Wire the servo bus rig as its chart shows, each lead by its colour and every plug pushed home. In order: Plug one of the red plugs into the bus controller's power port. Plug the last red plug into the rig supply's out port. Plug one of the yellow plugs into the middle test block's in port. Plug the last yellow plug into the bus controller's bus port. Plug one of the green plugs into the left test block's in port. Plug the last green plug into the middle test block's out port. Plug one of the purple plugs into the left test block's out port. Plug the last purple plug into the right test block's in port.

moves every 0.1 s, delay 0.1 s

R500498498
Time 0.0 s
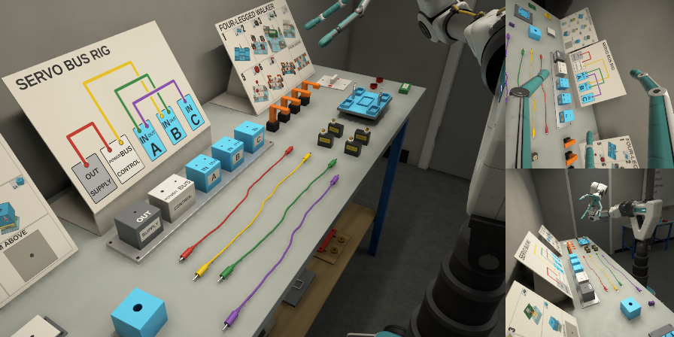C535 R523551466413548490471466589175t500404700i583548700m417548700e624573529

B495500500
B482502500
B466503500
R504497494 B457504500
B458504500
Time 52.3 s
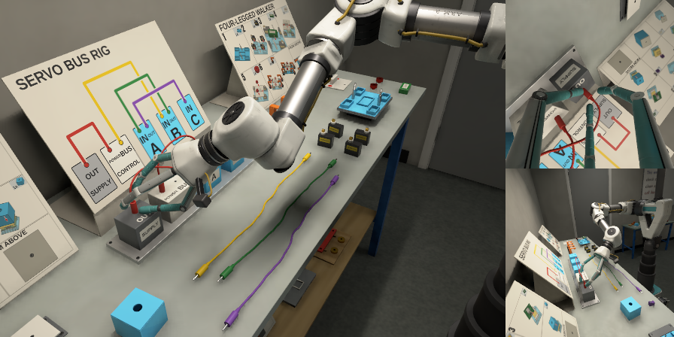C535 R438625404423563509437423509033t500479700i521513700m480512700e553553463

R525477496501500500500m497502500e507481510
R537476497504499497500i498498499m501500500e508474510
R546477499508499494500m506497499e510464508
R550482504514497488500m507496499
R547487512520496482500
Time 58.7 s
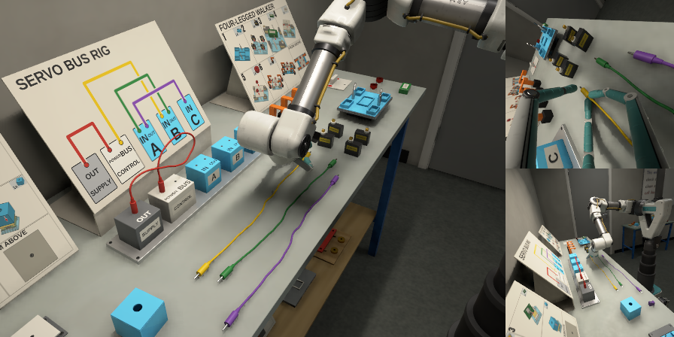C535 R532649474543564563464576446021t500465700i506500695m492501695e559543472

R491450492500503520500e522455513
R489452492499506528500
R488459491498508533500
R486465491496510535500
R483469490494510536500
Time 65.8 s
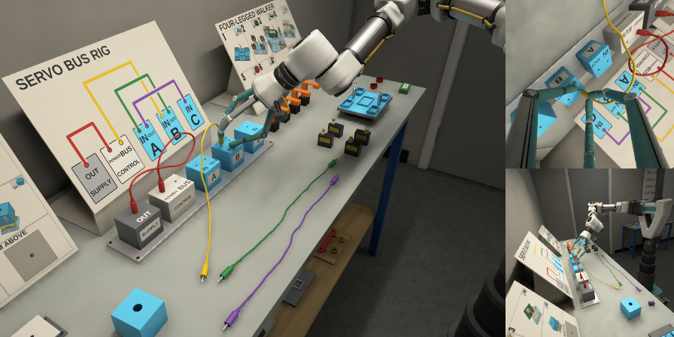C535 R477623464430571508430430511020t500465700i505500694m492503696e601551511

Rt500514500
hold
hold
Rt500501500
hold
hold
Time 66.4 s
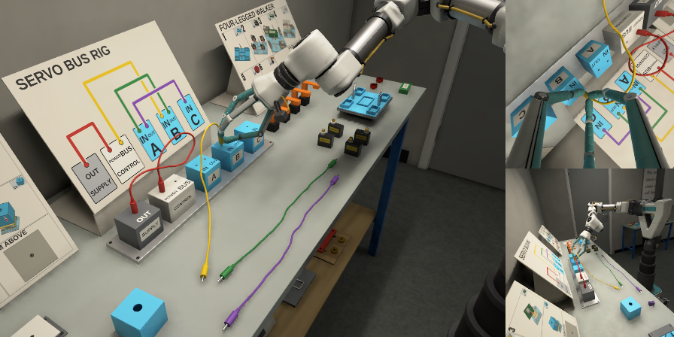C535 R477623464430571508430430511009t500482700i505500694m492503696e601551511

hold
R502500500
R502501501501500501500
R503502502501500502500
R504503503502500503500
R504506502e506506503
R504508501
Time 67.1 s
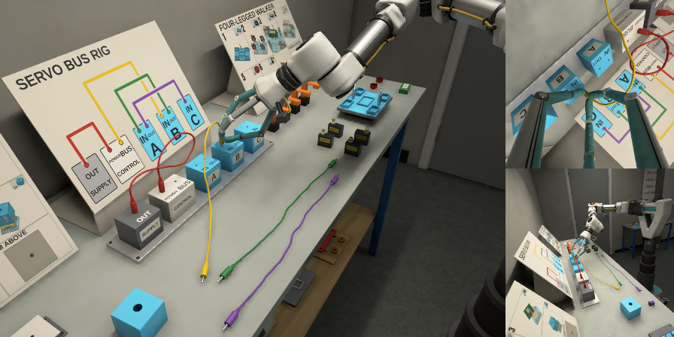C535 R477623465429570509431428510009t500482700i505501694m492503696e602552511

R503510500
R503510499
R503512499
R503513499
R503512500
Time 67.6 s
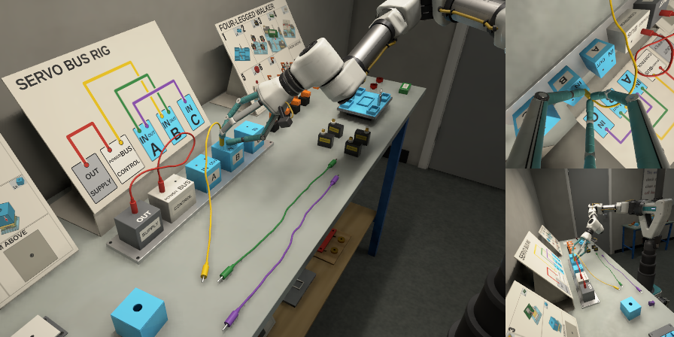C535 R478625465428568509432427510011t500482700i505506694m491506696e603554512

hold
R500504500
R499499500i487491494
R498497500
R497496500
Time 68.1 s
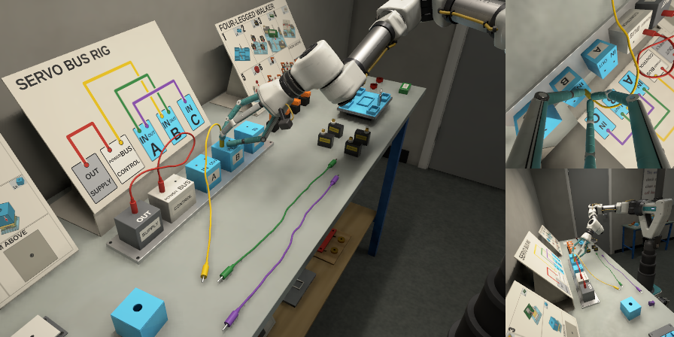C535 R478626465428569509432427510011t500482700i506505695m492506696e603555512

R498496499i486494495m512496496
R499497499500500500500
hold
hold
hold
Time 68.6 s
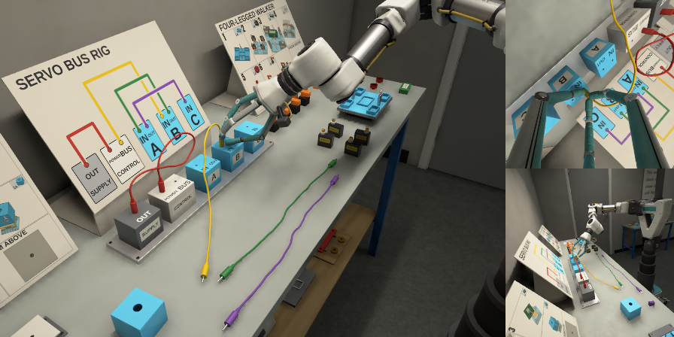C535 R478625465428569509432428510009t500482700i505502694m492503696e603554512

hold
Rt500496500i516511506m487509504
R501498499i519513507m485511505
R505494498i521514507m484512505
R510488497i506503501m496503501
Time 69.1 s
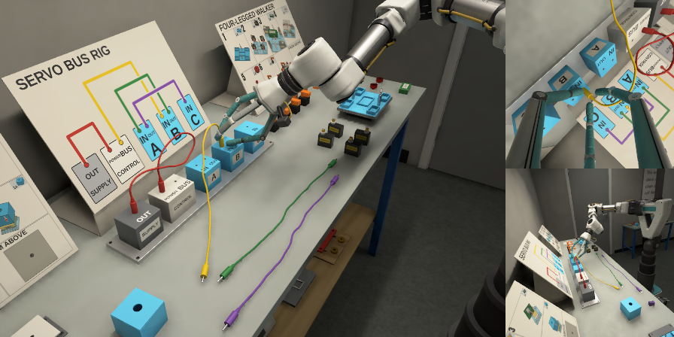C535 R478625466428569509432428510033t500478700i520512701m480512700e603554512

R517481496i497498499m503498499e513488504
R522476493499501500500i494496498
R526474482495502499500
R527476470489504498500
R520481464480506495500
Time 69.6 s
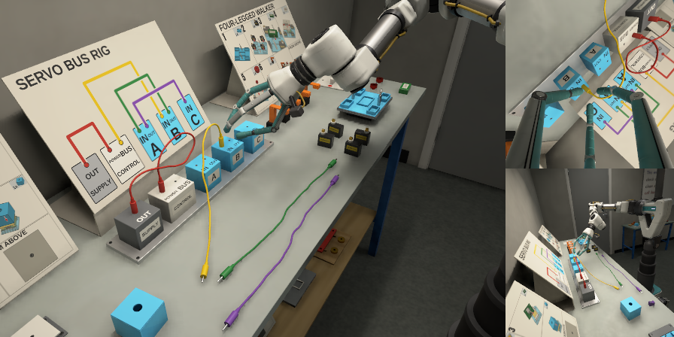C535 R485617462428569508432428513032t500478700i519511700m481511700e608550513

R510488463473509493500e502492500
R501492465469511491500
R496495465467512489500
R494496465467512487500
R493498465467512486500
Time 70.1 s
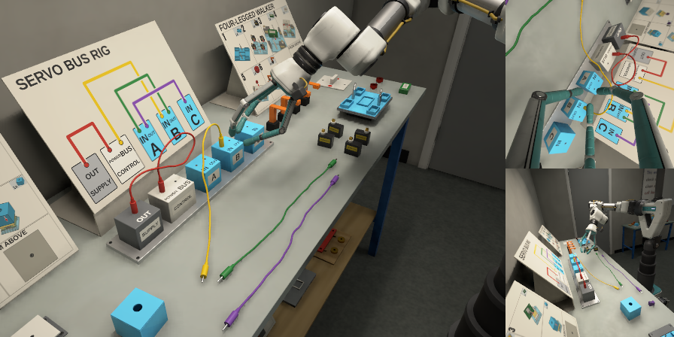C535 R488614448436576489429447547031t500478700i519511700m481511700e607547513

R492499464469513484500
R491499463470513483500e481499492
R489500462471514482500e476500489
R488501462471514480500e473503487
R486502462472514479500e472506486
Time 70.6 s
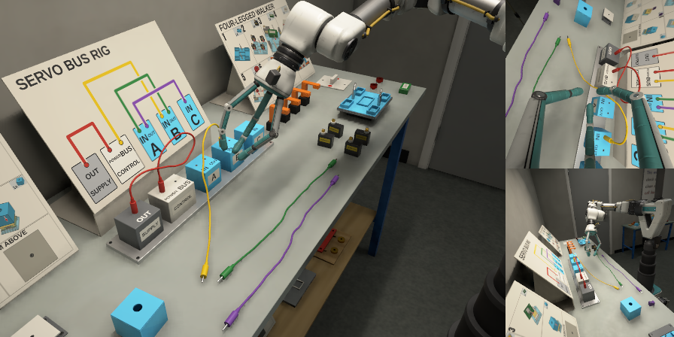C535 R485614433449579466434490574031t500478700i519511700m481511700e599547509

R485504462473513477500
R484507462475513476500
R484508462476513475500
R485510462477513473500
R485511463478513472500
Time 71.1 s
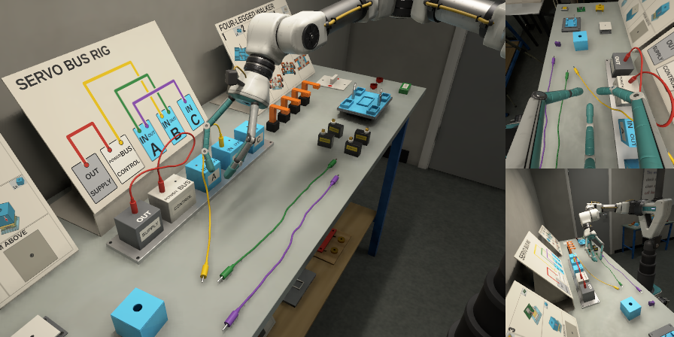C535 R480618417467576445454538580031t500478700i519511700m481511700e586551502

R485514464480512471500
R484517465481511470500
R483522462483510470500e462528461
R483528460485509472500e461530456
R484534461490507479500e467529458
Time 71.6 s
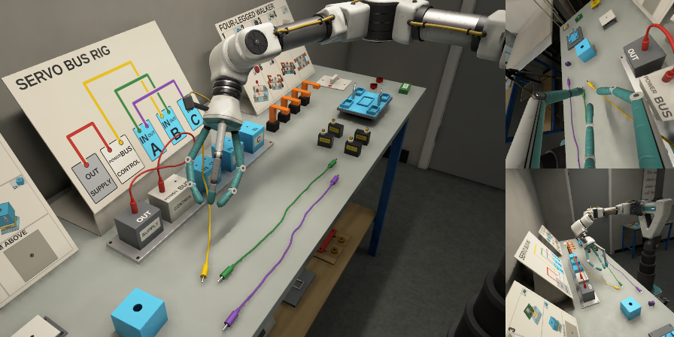C535 R474626402487568428490571569031t500478700i519511700m481511700e571561490

R487537466494504487500e475528464
R492533475
R497526484
R500516492
hold
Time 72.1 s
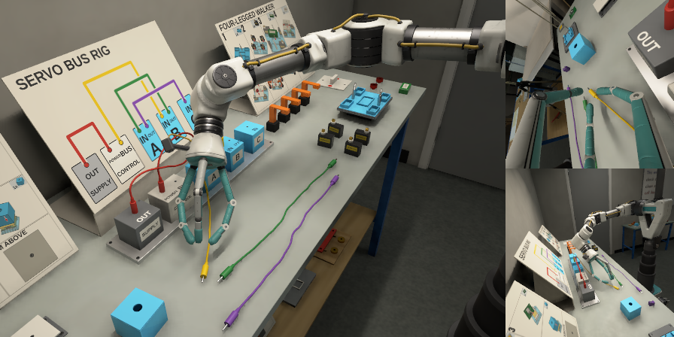C535 R471639391494564423505577564031t500478700i519511700m481511700e561571477

hold
hold
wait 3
R502501495
R503504491500501500500
R505508486
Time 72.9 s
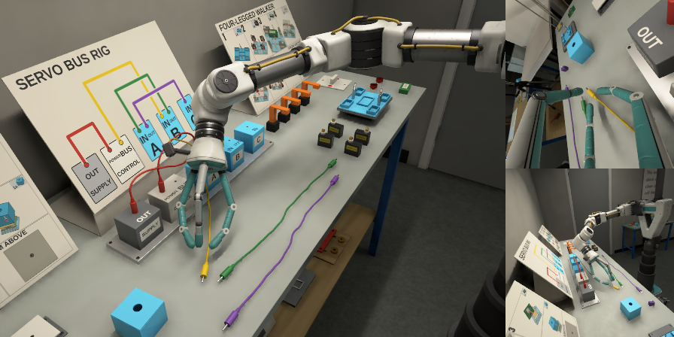C535 R471640390493564424504577564031t500478700i519511700m481511700e561572477

R506511484
R505513485500501500500
R504512489
R502511494
R501509497
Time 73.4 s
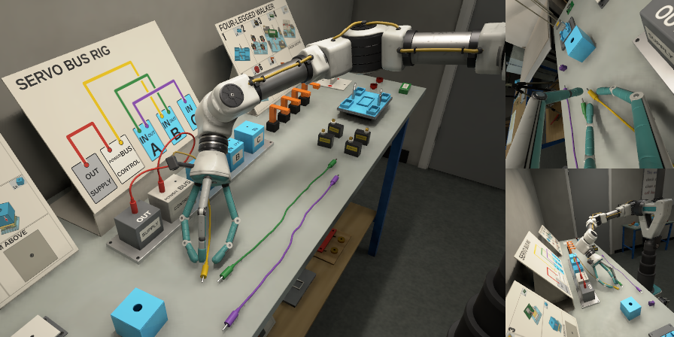C535 R473645385493564424505577564031t500478700i519511700m481511700e561574476

R501509498
R501509498
R501507499
R501505499
R501504499
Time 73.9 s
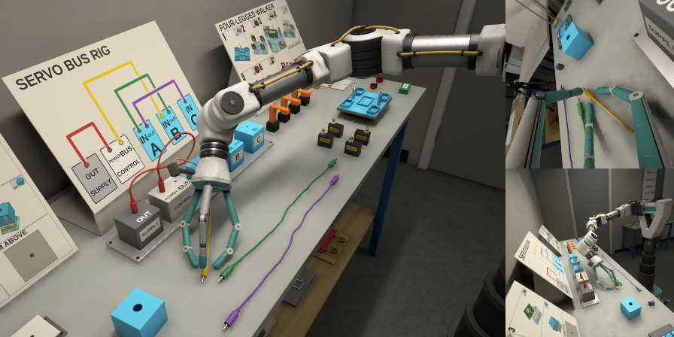C535 R473648385492564423505577564029t500478700i519509699m481509699e561577475

hold
Ri500504501m500504501
Ri500505501m500505501
Ri500506501m500506501
hold
Rt500486500i479491493m521491493
hold
Ri487492495m513492495
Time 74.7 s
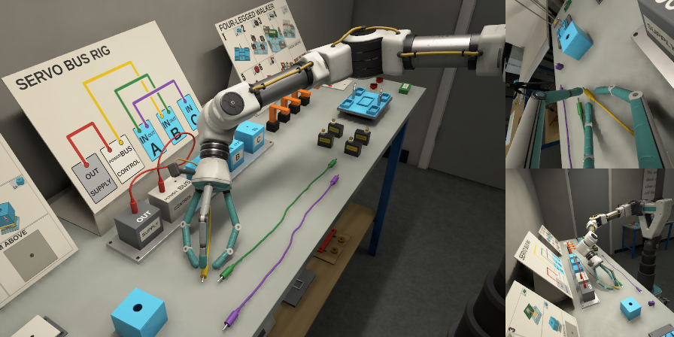C535 R473649385492564423505577564025t500475700i514507698m486507698e561577475

Ri490498496m510498496
Ri491501497m509501497
R500499499
hold
Ri491499497m509499497
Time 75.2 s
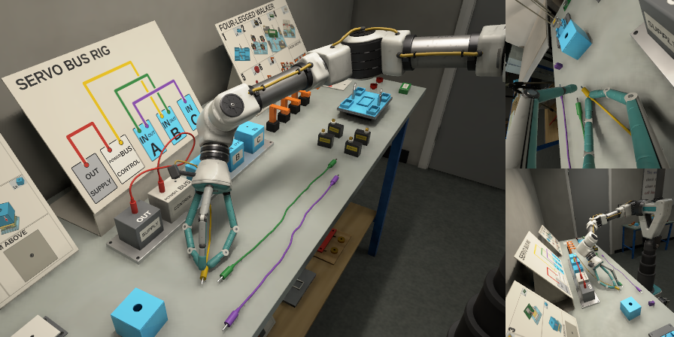C535 R473649385492564424505577564021t500464700i507502695m493502695e561577475

hold
hold
R501486499
R501473500501500502500e501482507
R501458505505497509500e505469515
R502452509509494518500e510460522
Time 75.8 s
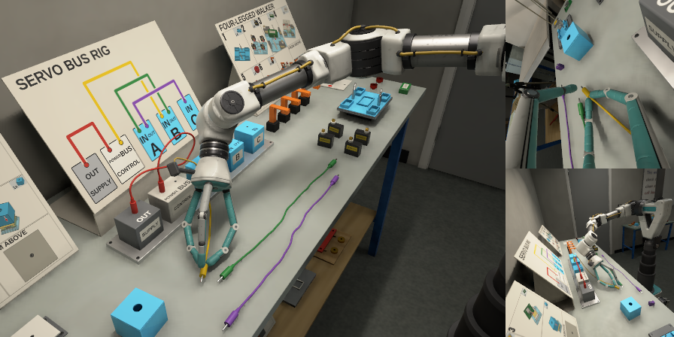C535 R473646385492564424505577564021t500464700i507502695m493502695e561576476

R503455512513491525500
R504461513516490528500
R504468515518489529500
R503471517519488528500
R502474519521487527500e515461514
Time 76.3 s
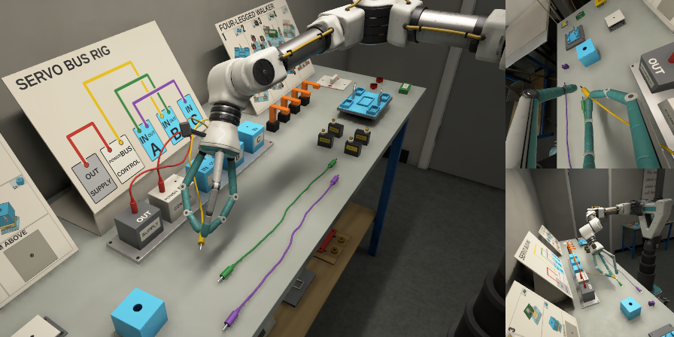C535 R472630391478572434476561575021t500464700i507502695m493502695e566559485

R501475520522486526500
R499476522523486526500
R498477523524486525500
R497479525526486523500
R496481525527485521500e511473504
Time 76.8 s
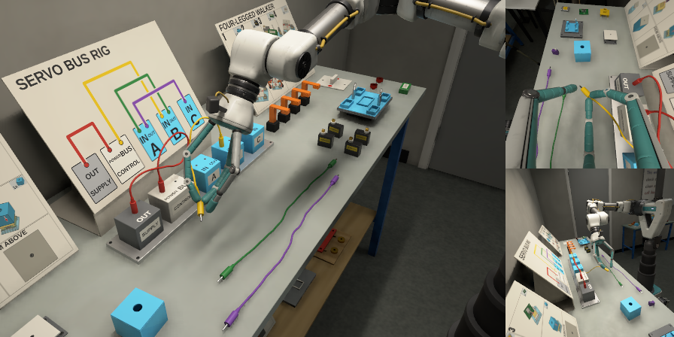C535 R471620401461579452445521580021t500464700i507502695m493502695e572544490

R495483526528485520500e509474501
R494486527529485519500
R493488527529486517500
R491490525530486516500
R490493523531486514500
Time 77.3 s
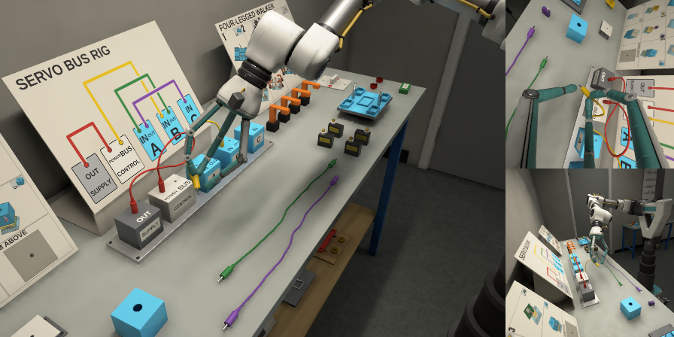C535 R467613413446580474429474566021t500464700i507503695m493502695e576534490

R489497521532486513500e496485490
R487500521533486512500
R484502521533487510500
R480509522530489508500
R477515523524492506500
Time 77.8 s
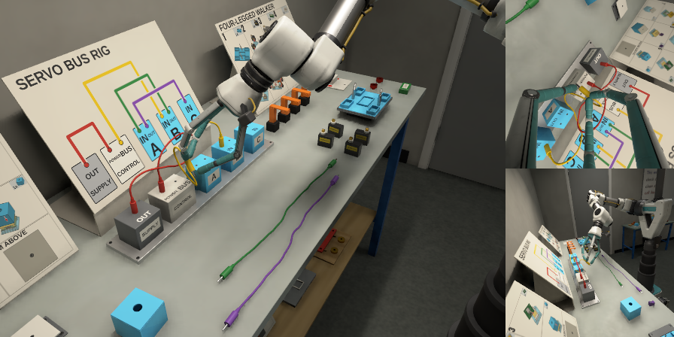C535 R462611423435576497427439531020t500464700i506502695m494502695e574528486

R480518518516495504500
R486516512e492511496
R493511505
hold
hold
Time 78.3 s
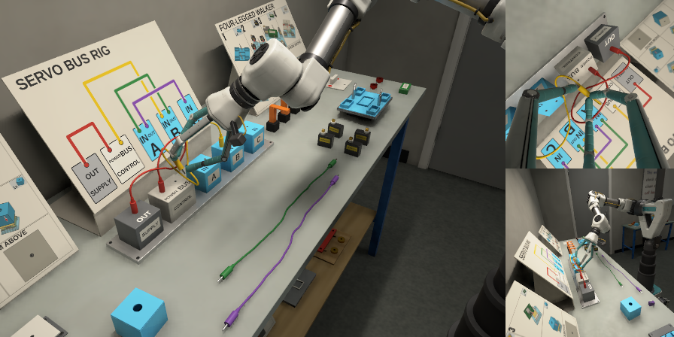C535 R455617431431572508429430511020t500464700i506502695m494502695e569531482

hold
hold
hold
R497501499501500505500
R494502499502500510500
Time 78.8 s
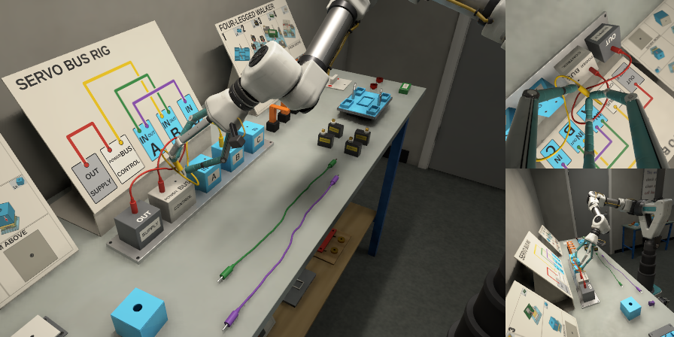C535 R454618431431572509429430511020t500464700i506502695m494502695e569532482

R494503498502500509500
R496501498
R498499498501499503500
R500498498
hold
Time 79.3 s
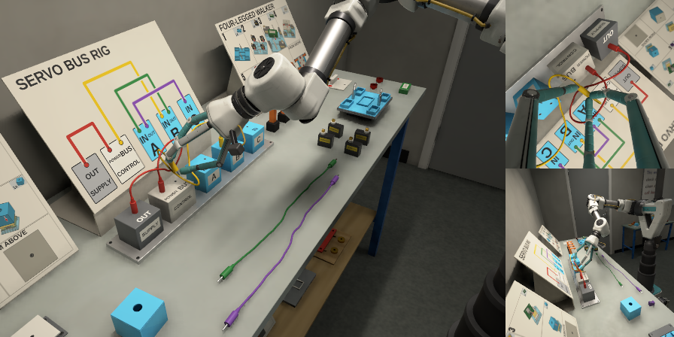C535 R452618431425565510436424509020t500464700i506502695m494502695e569537484

hold
hold
R500502497502500504500
R499505496503500508500
R499507496
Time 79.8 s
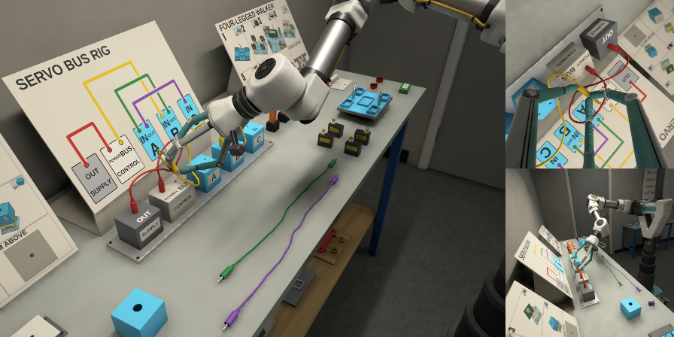C535 R452618431424564510437423508020t500464700i506502695m494502695e569538484

R499506497
R500504498e498507500
R500505498500500501500e497504498
R500505498e497504498
R500505498
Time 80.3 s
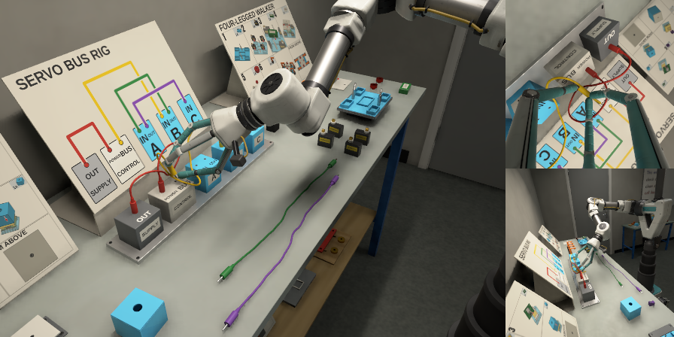C535 R452621431420559511441419507020t500464700i506502695m494502695e568543485

R501504498
R501504499
R501504499
R501504499
hold
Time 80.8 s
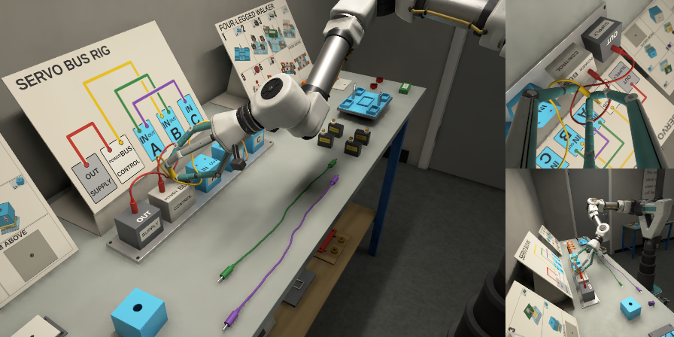C535 R451622430420558511442419507021t500464700i506504695m494503695e567544484

hold
hold
Rt500515500
Rt500515499
Rt500515499
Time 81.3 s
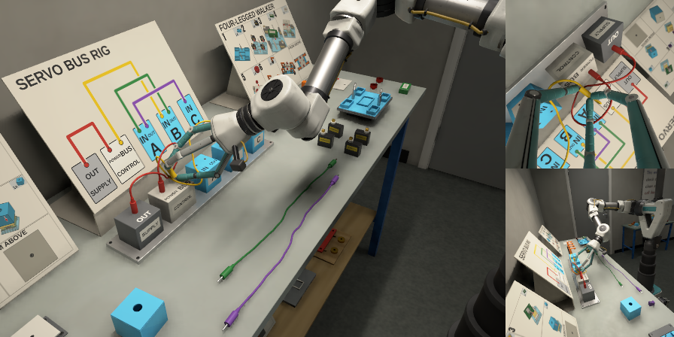C535 R451623431420558511442419507019t500468700i506505696m494503695e567544485

Rt500513498i492494497
Rt500511498
Rt500496500
Rt500491501i494498497
Rt500491501
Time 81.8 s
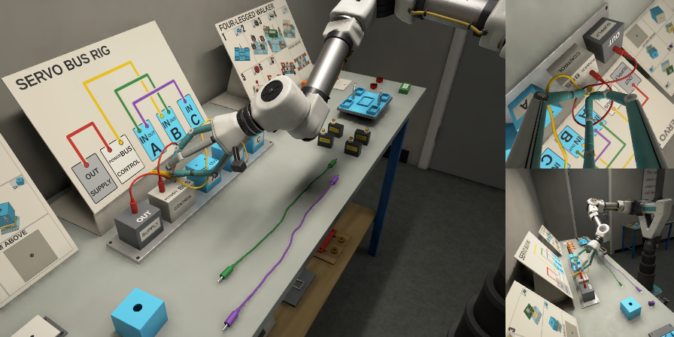C535 R452623431420559511442419507007t500481699i505503695m496501694e567545485

Rt500495501
hold
hold
hold
hold
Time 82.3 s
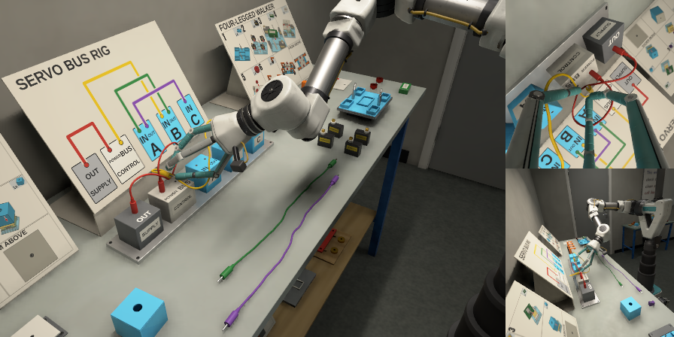C535 R452623431420559511442419507011t500474700i505503695m496501694e567545485

R502499498500500501500
R504499497500500503500
R506500497500500504500
R507500497500500505500
R507500497500500506500
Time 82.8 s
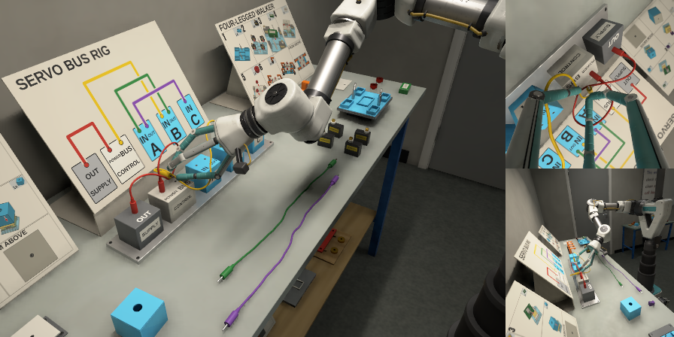C535 R453623430418556511444417507011t500474700i505503695m496501694e568546485

R507501496499500506500
R506504496
R504506497
R504508498
R504510498t500498500e500506501
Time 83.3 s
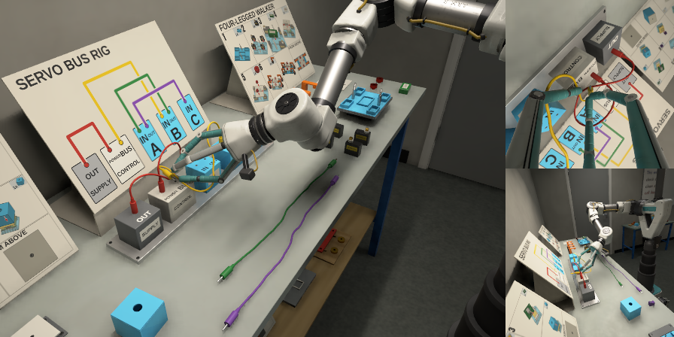C535 R455624429415551511449414508010t500476699i505503695m496501694e569551487

R503511498
R503511498
R503510498
hold
R501503498
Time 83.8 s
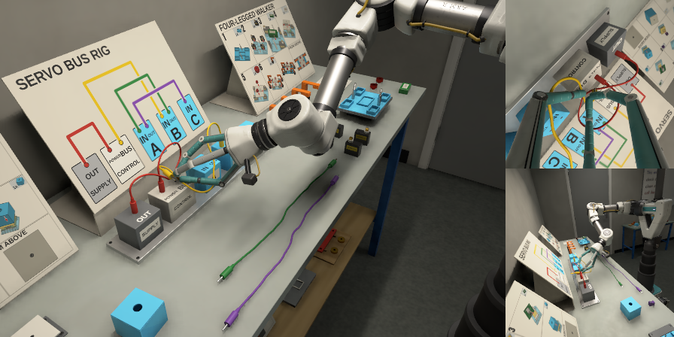C535 R455627429415551511450414508004t500485697i505503695m496501694e569553488

R499498499
R498495499
R497494499
R498496499
hold
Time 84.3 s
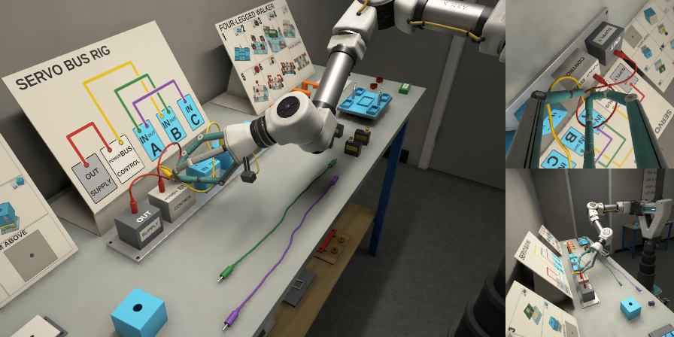C535 R455625429415551511449414508007t500480698i505503695m496501694e569552488

R499499499
hold
hold
Rt500500501i514508504m485510505
R501500499t500501502i514508505
R504497498
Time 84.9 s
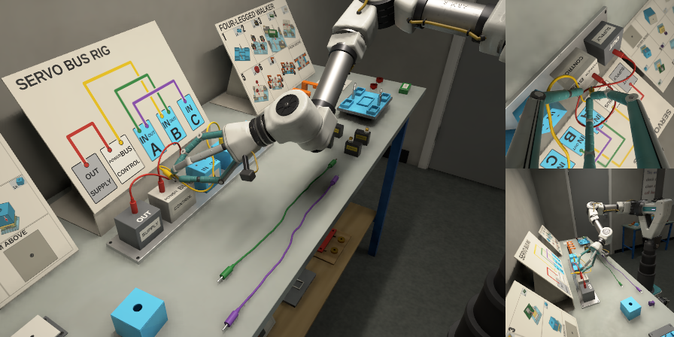C535 R455625429415552510449414508017t500479699i510507697m490506697e569552487

R509493498
R515488497t500498500i501500500e506490505
R521484496e508485506
R526481493
R529479489
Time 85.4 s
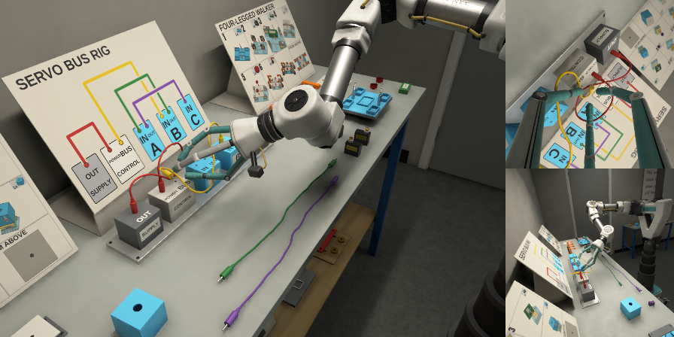C535 R458622429415551511449414508030t500478700i518511699m481511699e570549489

R531478484
R531478481e504485501
R528480482
R522484485
R514490490
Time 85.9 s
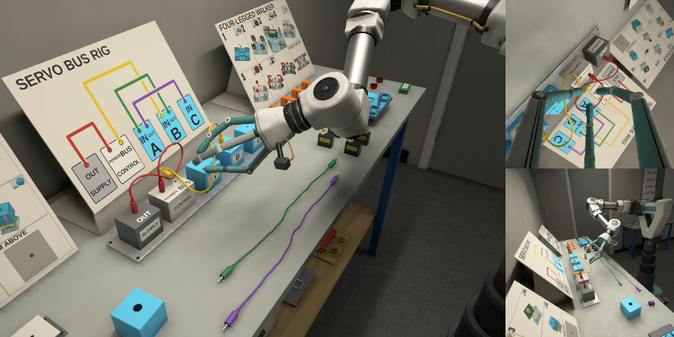C535 R471613423415551510449414508030t500478700i518511699m481511699e573543490

R507494495
hold
hold
hold
R501499495502503495500
R501499492504507489500
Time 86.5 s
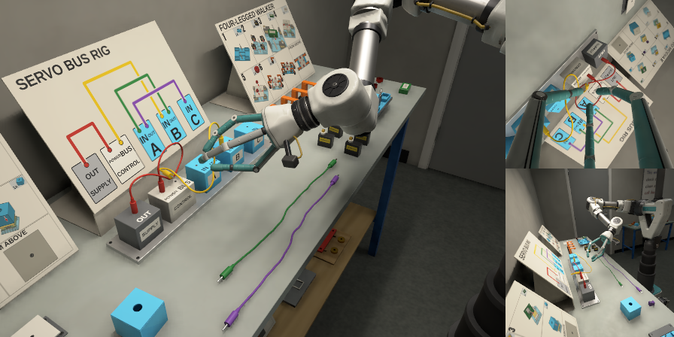C535 R474612421415551511449414508030t500478700i518511699m481511699e573541490

R500502487506512481500
R498506483507515475500e469466447
R496512482508517471500
R494517482508518470500
R492523485508516473500
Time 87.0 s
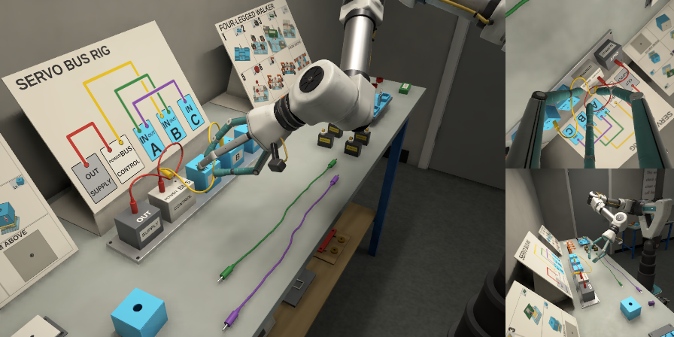C535 R473615419433569527431428511030t500478700i518511699m481511699e563531475

R491528489506513477500
R491527495504509485500
R492524501
R493519506
R493517507e497510499
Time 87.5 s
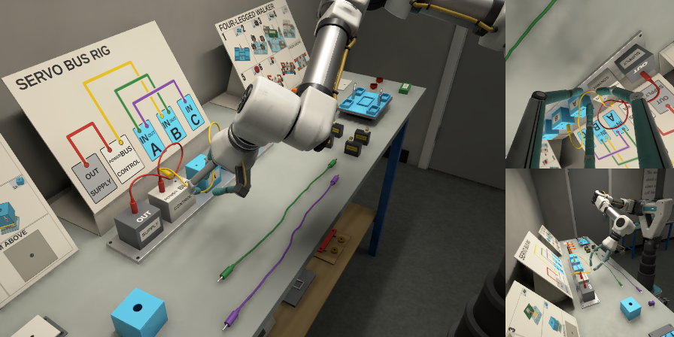C535 R471627417461582542416450520030t500478700i518511699m481511699e553534456

R493514507
R494512507500500500500
R495510505
R497508504
hold
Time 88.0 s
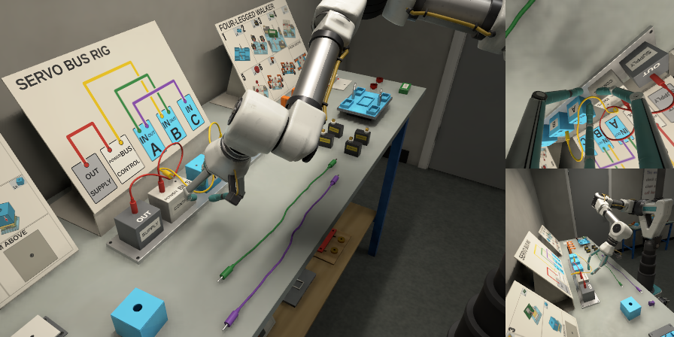C535 R469633420462582542416450520030t500478700i518511699m481511699e552538456

hold
hold
R500499499
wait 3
Rt500512500i489494500m511494500
Rt500514499i486492498m514492498
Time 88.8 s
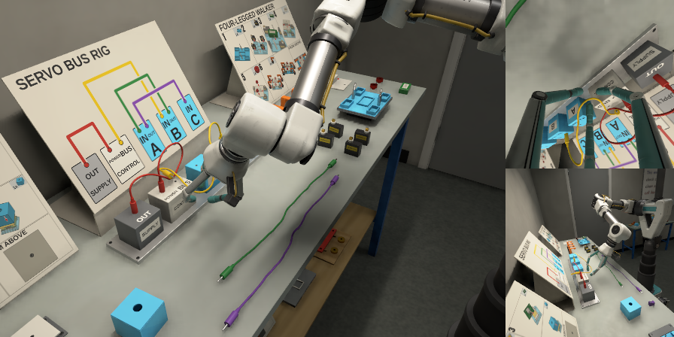C535 R468635421461582542416450520030t500479700i518511699m481511699e551539456

Rt500514498i485491497m515492497
Rt500510498i490494497m510494497
hold
hold
hold
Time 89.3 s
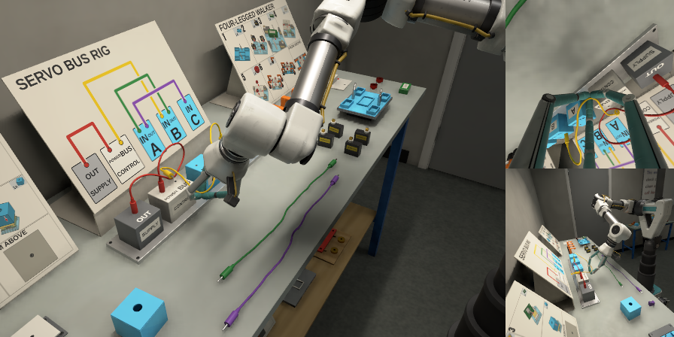C535 R468635421461582542416450520001t500494699i506503699m494503698e551539456

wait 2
R507496496
R515492493
R526488491
R534485491500498500500
R541486494500494500500e513482519
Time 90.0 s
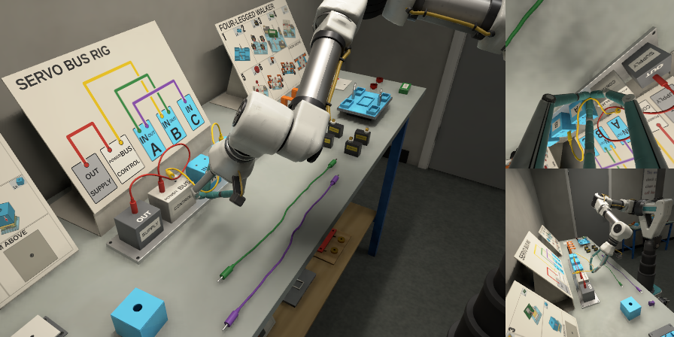C535 R472633419461582542416450520000t500494699i506503699m494503698e552537457

R545487498500488500500e518481527
R546490503500482499500e524480536
R546492508500477499500
R544494513500473499500
R543495516500472499500
